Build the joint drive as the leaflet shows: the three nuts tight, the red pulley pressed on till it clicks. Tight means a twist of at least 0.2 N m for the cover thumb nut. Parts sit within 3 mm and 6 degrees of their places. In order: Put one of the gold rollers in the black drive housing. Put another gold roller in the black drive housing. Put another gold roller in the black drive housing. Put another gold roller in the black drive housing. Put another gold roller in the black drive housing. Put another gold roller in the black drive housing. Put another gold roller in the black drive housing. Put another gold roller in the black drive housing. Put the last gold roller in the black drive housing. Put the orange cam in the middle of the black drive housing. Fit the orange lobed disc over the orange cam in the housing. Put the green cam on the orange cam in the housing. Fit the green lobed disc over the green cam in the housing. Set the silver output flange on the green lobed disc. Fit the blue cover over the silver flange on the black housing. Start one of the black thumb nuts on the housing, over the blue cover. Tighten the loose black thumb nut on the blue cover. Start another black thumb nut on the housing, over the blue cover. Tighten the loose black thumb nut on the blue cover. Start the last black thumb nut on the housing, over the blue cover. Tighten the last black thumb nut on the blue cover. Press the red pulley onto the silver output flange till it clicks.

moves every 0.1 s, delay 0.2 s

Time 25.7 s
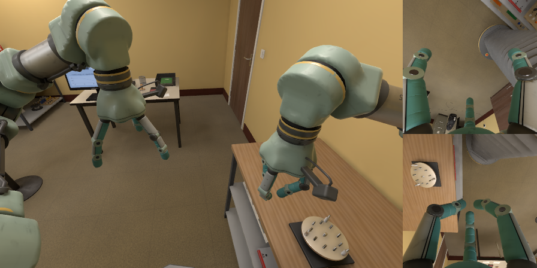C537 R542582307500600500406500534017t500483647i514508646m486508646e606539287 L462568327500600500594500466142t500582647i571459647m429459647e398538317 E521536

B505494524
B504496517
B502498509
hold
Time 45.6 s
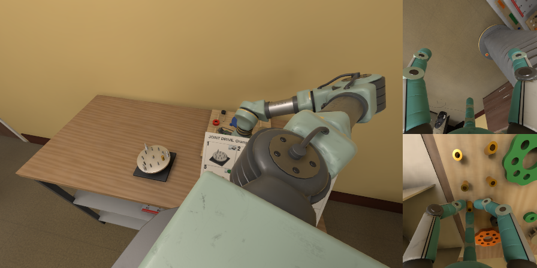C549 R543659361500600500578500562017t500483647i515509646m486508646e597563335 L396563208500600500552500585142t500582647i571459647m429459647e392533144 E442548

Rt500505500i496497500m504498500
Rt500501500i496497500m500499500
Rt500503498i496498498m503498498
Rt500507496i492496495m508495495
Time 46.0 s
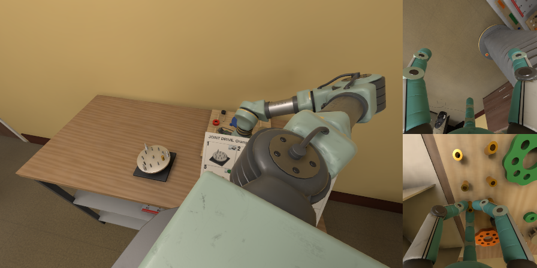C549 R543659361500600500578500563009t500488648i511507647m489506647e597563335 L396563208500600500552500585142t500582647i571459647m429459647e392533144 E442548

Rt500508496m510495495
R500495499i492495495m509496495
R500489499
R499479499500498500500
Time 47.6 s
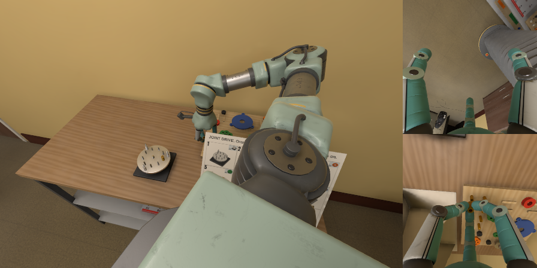C549 R499639365501600500557500582006t500490646i510506646m491505646e561556362 L397563208500600500552500585142t500582647i571459647m429459647e392533144 E442548

R434500485500490500500
R443504486501490500500
R453506487501491501500t500508496i488492493m512495494
R467509490500492501500
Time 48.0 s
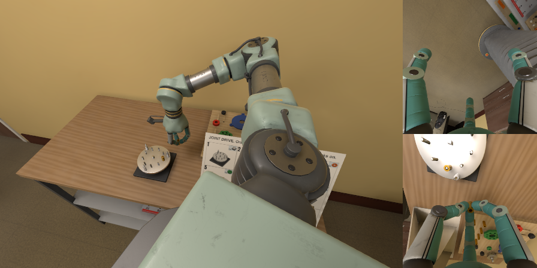C549 R473639361501600500546500589006t500490646i510506646m491505646e535554368 L397563208500600500552500586142t500582647i571459647m429459647e392533144 E442548

R482513493500494501500
R493512497500496500500
hold
R500501499500499501500
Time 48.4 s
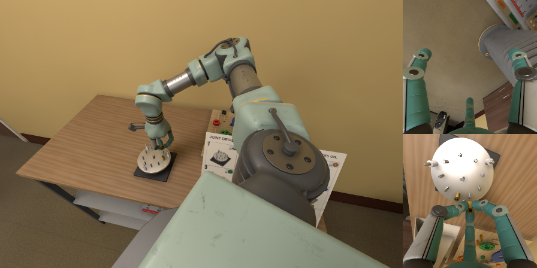C549 R461643358500600500538500593006t500490646i511506646m491505646e525557368 L397563208500600500552500585142t500582647i571459647m429459647e393533144 E442548

R501499499
hold
hold
hold
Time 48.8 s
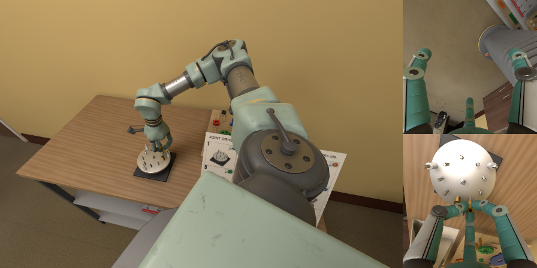C549 R461645358500600500536500593006t500490646i511506646m491505646e525557368 L397563208500600500552500586142t500582647i571459647m429459647e392533144 E442548

R502500500
R502502500
R502503500
R501503499
R501502499
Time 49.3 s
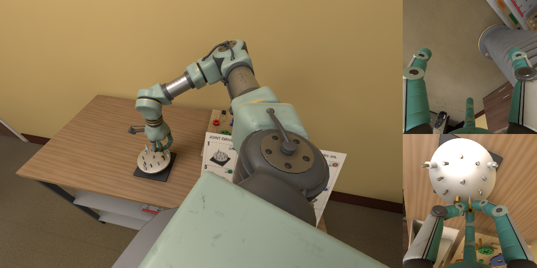C549 R461646358500600500536500593006t500490646i511506646m491505646e525557368 L397563208500600500552500585142t500582647i571459647m429459647e392533144 E442548

R501502499
R501501499
hold
hold
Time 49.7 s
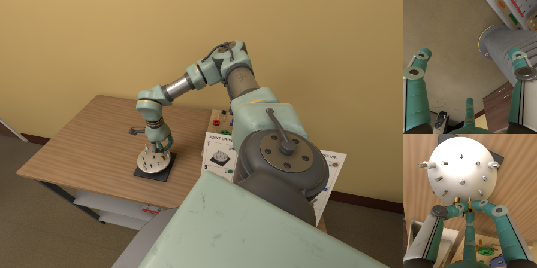C549 R461647358500600500536500593006t500490646i511506646m491505646e525558368 L397563208500600500552500585142t500582647i571459647m429459647e392533144 E442548

R501499499
hold
Ri487493492m511496494
hold
R501503499
R501510499
R501513500
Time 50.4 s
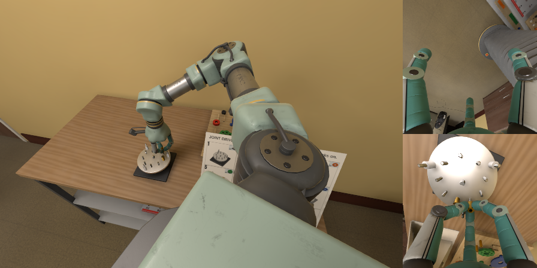C549 R461647358500600500536500593006t500490646i511506646m491506646e525558368 L397563208500600500552500585142t500582647i571459647m429459647e392533144 E442548

R501510500
R501505500
hold
hold
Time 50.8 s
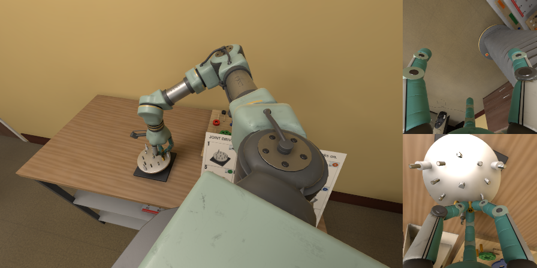C549 R461652358500600500536500593006t500489646i510506646m491506646e524560368 L397563208500600500552500585142t500582647i571459647m429459647e393533144 E442548

hold
Rt500504498i493496496m506498497
Rt500501500i499500500m500500501
Rt500499500i501501500m499501500
Rt500498500i502501500m498502500
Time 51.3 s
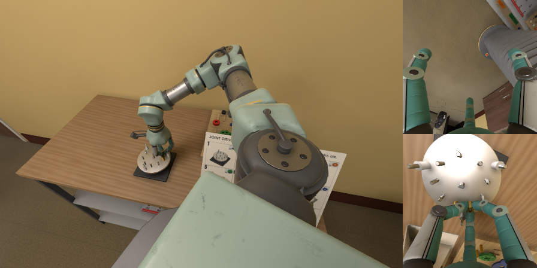C549 R461652358500600500536500593007t500489647i511506646m490506646e524560368 L397563208500600500552500585142t500582647i571459647m429459647e392533144 E442548

Rt500497499i503502499m497502499
hold
Rt500498500i504501501
Rt500499500i504501501
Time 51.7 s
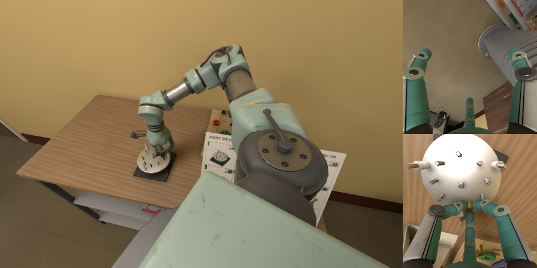C549 R461652358500600500536500593013t500485646i512508645m488507646e524561368 L397563208500600500552500585142t500582647i571459647m429459647e392533144 E442548

R500495499
R500487499i504501501
R505478499500502499500
R513472500500504499500t500499500i500500501
R528474500500506500500m499500500
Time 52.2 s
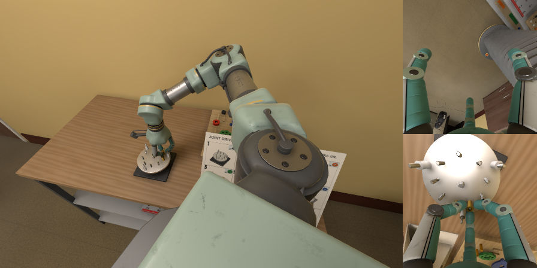C549 R461649358500600500537500593017t500485646i516509646m487508646e525559368 L397563208500600500552500585142t500582647i571459647m429459647e392533144 E442548

R545481502500507500500m499500501
R559489503500507500500
R567494503500507500500
R569497503500507500500t500499501
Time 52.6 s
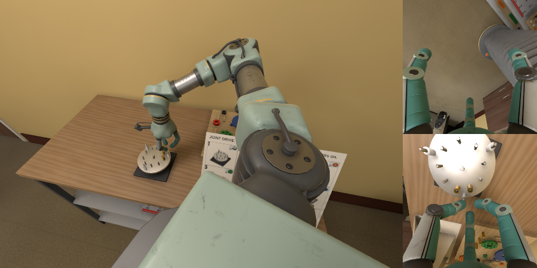C549 R473641359500600500544500590017t500484646i515509647m486508646e541555367 L397563208500600500552500585142t500582647i571459647m429459647e393533144 E442548

R569499503500507500500
R569499503500507499500
R569499503500507499500
R568501502500507499500e561505462
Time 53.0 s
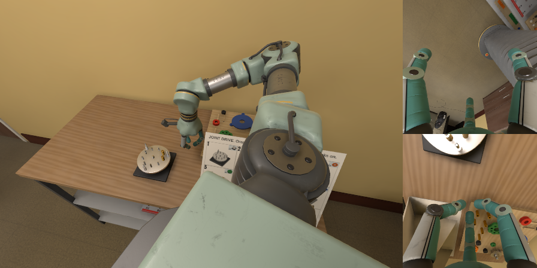C549 R498640360499600500551500586018t500483647i515509647m486508647e567556359 L397563208500600500552500585142t500582647i571459647m429459647e392533144 E442548

R566505502500507500500e555506460
R557513502500507500500e543506465
R545522501500508500500
R529527501500507499500
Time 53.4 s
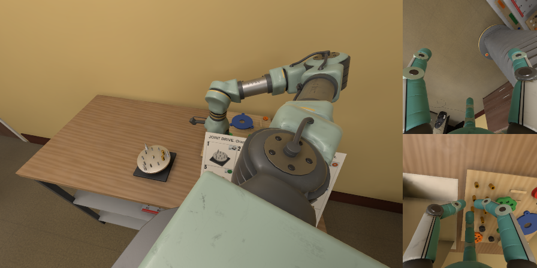C549 R522642362500600500559500581018t500483647i515509647m486508647e589558345 L397563208500600500552500585142t500582647i571459647m429459647e392533144 E442548

R515527500500506499500
R505523500e491498509
R501520499e488494512
R500517498e487496512
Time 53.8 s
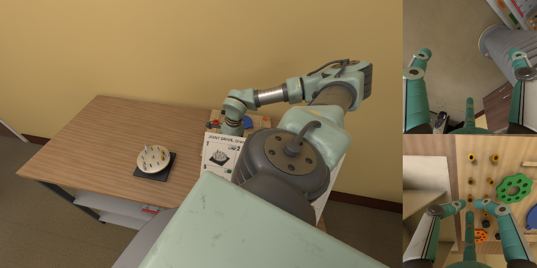C549 R532652363500600500566500575018t500483647i515509647m486508647e590559344 L396563208500600500552500585142t500582647i571459647m429459647e392533144 E442548

R501513498e489496510
R501509499
hold
hold
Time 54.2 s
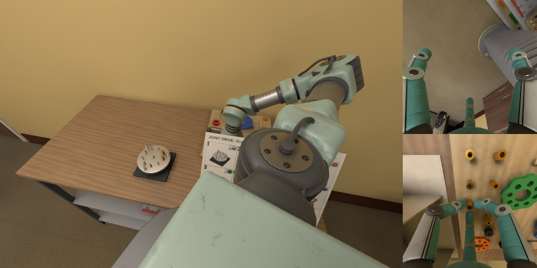C549 R533658363501600500566500575018t500483647i515509647m486508647e586557347 L397563208500600500552500585142t500582647i571459647m429459647e392533144 E442548

hold
Rt500505500i496498500m504498500
Rt500506500i495497500m505497500
Rt500506500i495497500m505497500
Rt500506500i495497500m505497500
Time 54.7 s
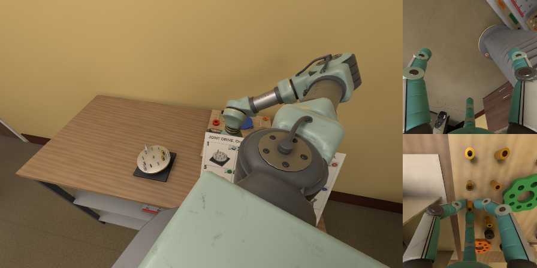C549 R533659363501600500566500575014t500485647i514508647m487507647e586557347 L397563208500600500552500585142t500582647i571459647m429459647e392533144 E442548

Rt500503498i497498498m503498498
Rt500506496i492495495m508496495
Rt500509494i487493492m512493492
Rt500510495i487492492m513493492
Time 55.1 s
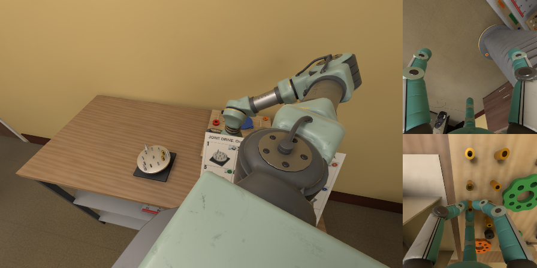C549 R532659363500600500566500575008t500488647i511506648m490506647e586557347 L397563208500600500552500585142t500582647i571459647m429459647e392533144 E442548

R501498499m512493493
R500492499
R500484499m512494493
R498473498500498501500
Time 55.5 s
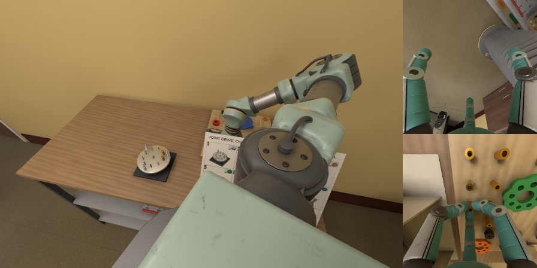C549 R533659363501600500566500575006t500489646i511506647m491505646e586557347 L397563208500600500552500585142t500582647i571459647m429459647e392533144 E442548

R494464498500496501500
R482458499500494500500
R467458499500494500500
R448468500500494500500
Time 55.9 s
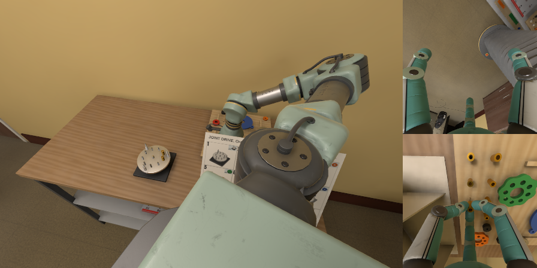C549 R531649363499600500564500577006t500489646i511506647m491505646e590555344 L397563208500600500552500585142t500582647i571459647m429459647e392533144 E442548

R434481500500494500500
R426492501500493499500
R425497500500493500500
R425498500500493500500
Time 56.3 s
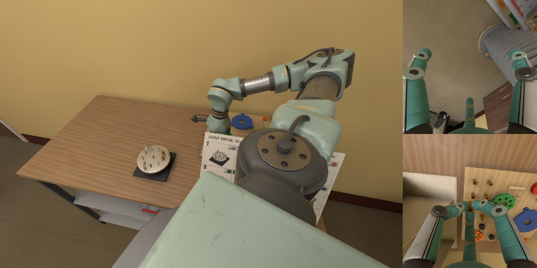C549 R511639363500600500557500582006t500489646i511506647m491505646e573556356 L396563208500600500552500585142t500582647i571459647m429459647e391533144 E442548

R426498499500494500500e426503527
R426498499500494500500e424502521
R426498500501493501500e424499515
R429499500501493501500
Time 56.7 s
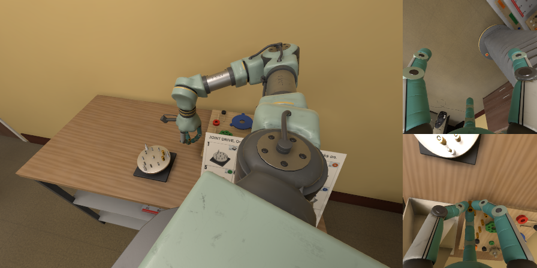C549 R484639363501600500550500587006t500489646i511506647m491505646e547557366 L397563208500600500552500585142t500582647i571459647m429459647e392533144 E442548

R435501500501493501500
R446504500500494500500
R458508500500494500500
R473512500500495501500
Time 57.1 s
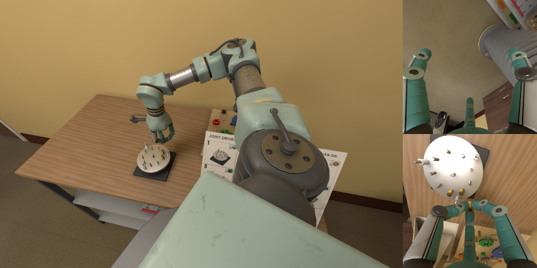C549 R458638363500600500542500591006t500489646i511506647m491505646e522556368 L397562208500600500552500585142t500582647i571459647m429459647e393532144 E442548

R487513499
R496509499i486493492m511495494
hold
hold
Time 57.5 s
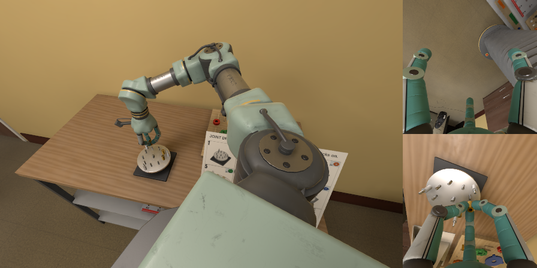C549 R448643363500600500537500593006t500489646i511506647m491505646e515559367 L397562208500600500552500585142t500582647i571459647m429459647e393532144 E442548

hold
R502501499
R502503499
R502504499500499500500
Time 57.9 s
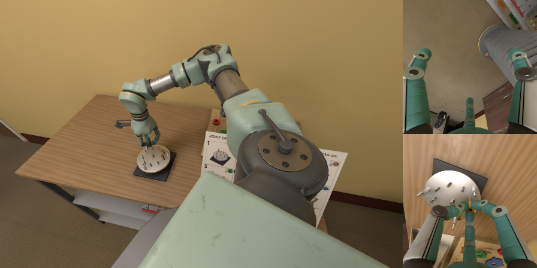C549 R448643363500600500537500593006t500490646i511506647m491505646e514560367 L397562208500600500552500585142t500582647i571459647m429459647e393532144 E442548

R501503500
R501503500
R501503499
hold
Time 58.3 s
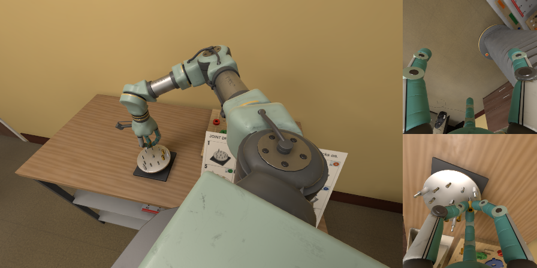C549 R448645363500600500536500593006t500490646i511506647m491505646e514561367 L397562208500600500552500585142t500582647i571459647m429459647e393532144 E442548

hold
hold
R501507500
R501513500
R501514499
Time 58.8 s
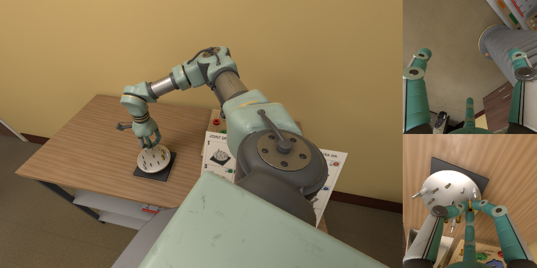C549 R448646363500600500536500593006t500490646i511506647m491505646e514561367 L397562208500600500552500585142t500582647i571459647m429459647e393532144 E442548

R501508500
hold
hold
Rt500507497i490494494m509496495
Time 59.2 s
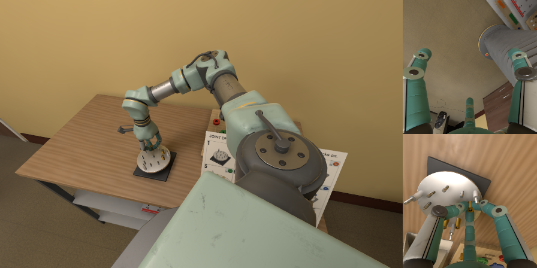C549 R448650363500600500536500593006t500489646i510506647m491505646e513563367 L397562208500600500552500585142t500582647i571459647m429459647e393532144 E442548

Rt500502499i496498498m503499499
Rt500499500i501500500m499500500
Rt500498500i502501500m498501500
Rt500497500i503502500m497502500
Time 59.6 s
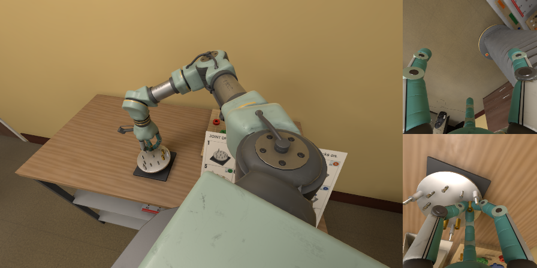C549 R448650363500600500536500593007t500488647i511506647m491505647e513563367 L397562208500600500552500585142t500582647i571459647m429459647e393532144 E442548

Rt500497500i503503500m496503500
Rt500497499i502502500m495502500
Rm495502501
R502498499t500499500m495501501
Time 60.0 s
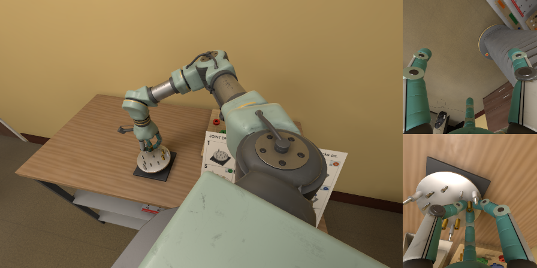C549 R448651363500600500536500593013t500485647i514508647m490507646e513564366 L397562208500600500552500585142t500582647i571459647m429459647e393532144 E442548

R502491498m495501502
R503482498m494501502
R510474499
R520471500m499500500
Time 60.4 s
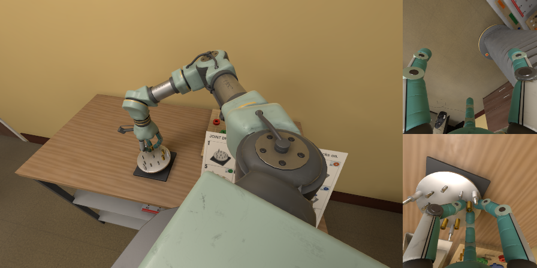C549 R448649363500600500536500593017t500483647i515509647m486508646e514562367 L397562208500600500552500585142t500582647i571459647m429459647e393532144 E442548

R538477500m501500500
R554485500
R566493500
R570496501
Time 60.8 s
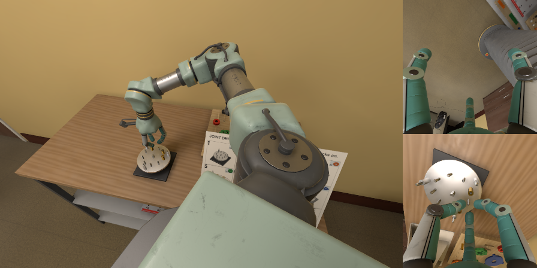C549 R458640363500600500536500593019t500483647i515509647m484509647e527557368 L397562208500600500552500585142t500582647i571459647m429459647e393532144 E442548

R572499500
R572499500
R571499500
R571500500
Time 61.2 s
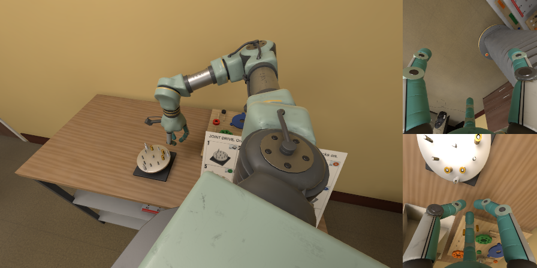C549 R483639364499600500536500593018t500483647i515509647m485508647e553557365 L397562208500600500552500585142t500582647i571459647m429459647e392532144 E442548

R569503500
R565508499
R553517499
R539526499e520502485
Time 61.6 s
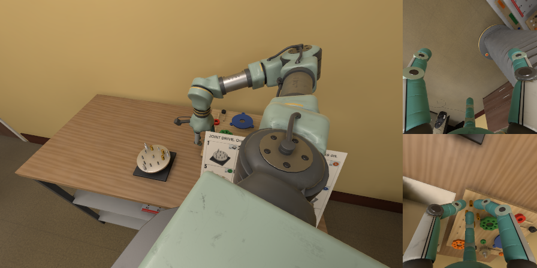C549 R509640365499600500536500593018t500483647i515509647m485508647e577556354 L397562208500600500552500585142t500582647i571459647m429459647e392532144 E442548

R522528500
R510526500
R503522499
R501519499
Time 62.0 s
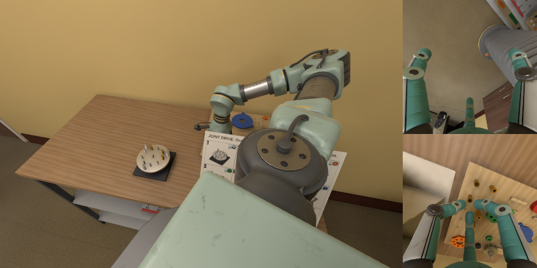C549 R521649365500600500536500593018t500483647i515509647m485509647e581556351 L396562208500600500552500585142t500582647i571459647m429459647e392532144 E442548

R500515499
R501511499
hold
R500501499
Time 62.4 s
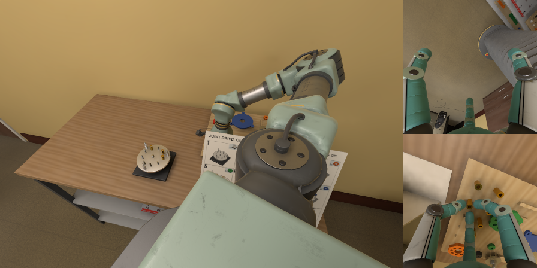C549 R522657365500600500536500593018t500483647i515509647m485508647e578557353 L397562208500600500552500585142t500582647i571459647m429459647e392532144 E442548

hold
hold
hold
Rt500504500i496497500m504498500
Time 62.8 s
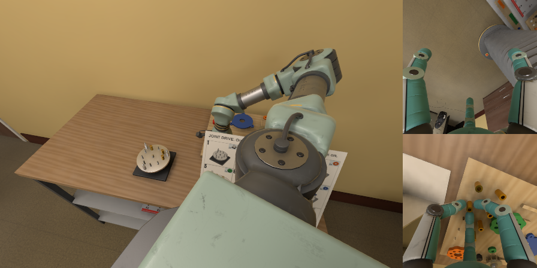C549 R522658365500600500536500593018t500483647i515509647m485508647e578557354 L397562208500600500552500585142t500582647i571459647m429459647e392532144 E442548

Rt500505500i495497500m505497500
Rt500505500i495497500m505497500
Rt500505500i495497500m505497500
Rt500501499i498499499m502499499
Rt500504497i494496496m506497496
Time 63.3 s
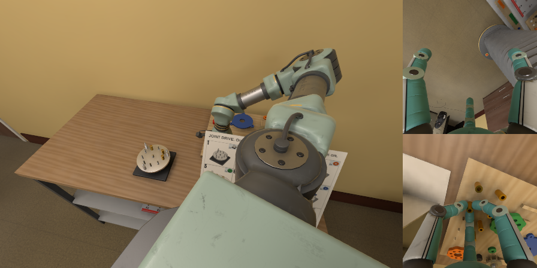C549 R522658365500600500536500593009t500487647i511506647m489506647e578557354 L397562208500600500552500585142t500582647i571459647m429459647e392532144 E442548

Rt500508495i489494493m511494493
Rt500511495i487493492m513493492
R501498499
R501492499t500508496i490494494m511494494
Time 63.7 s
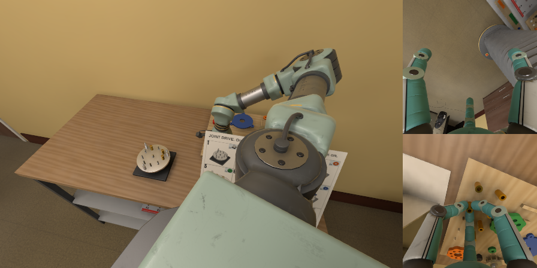C549 R522658365500600500536500593007t500488646i510505647m490506647e578557354 L397562208500600500552500585142t500582647i571459647m429459647e392532144 E442548

R500485499t500506497i491495495m509494495
R498474498
R495466498i491496495
R484459498
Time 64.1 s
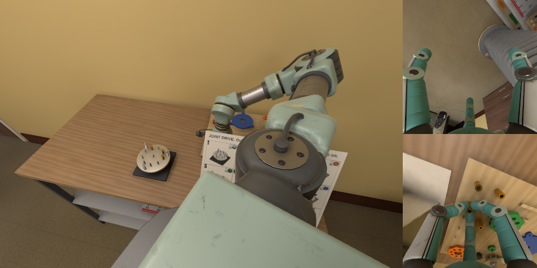C549 R522655365500600500536500593007t500489646i510505646m490506647e580556352 L397562208500600500552500585142t500582647i571459647m429459647e392532144 E442548

R470458497
R452467495t500508496i490494494m511494494
R438479494t500509496i489494494m512493493
R430490494t500507497i492495496m509495495e434501535
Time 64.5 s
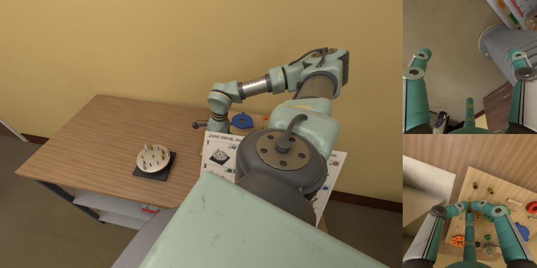C549 R514641365499600500536500593007t500489646i509506646m490506647e577556354 L396562208500600500552500585142t500582647i571459647m429459647e392532144 E442548

R428496494e429500531
R429498494m509494495e424496526
R430499493i491496495e425499519
R429498493
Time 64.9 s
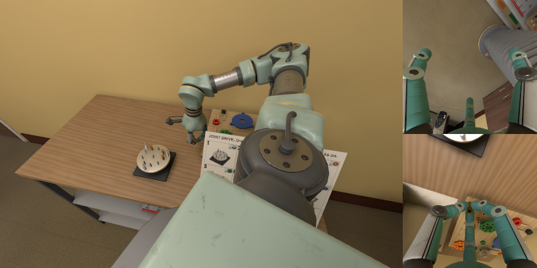C549 R489638362500600500536500593007t500489646i510505647m490506647e552556365 L397562208500600500552500585142t500582647i571459647m429459647e392532144 E442548

R429498493
R433499493
R439501494
R449505495t500508496i490495495m510494494
